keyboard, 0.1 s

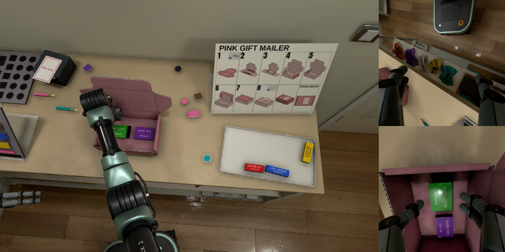R -283 945 339, 0 100 0, 9 0 100, 69, tips 0 -44 146, 12 43 147, -12 43 146. L -562 916 64, 46 89 8, -87 47 -15, 126, tips 0 75 145, 12 -74 147, -12 -74 147. Base. Camera 1004, 0 94 34, 100 0 0

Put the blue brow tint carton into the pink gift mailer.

R> d11 r15 s1 i1 j1
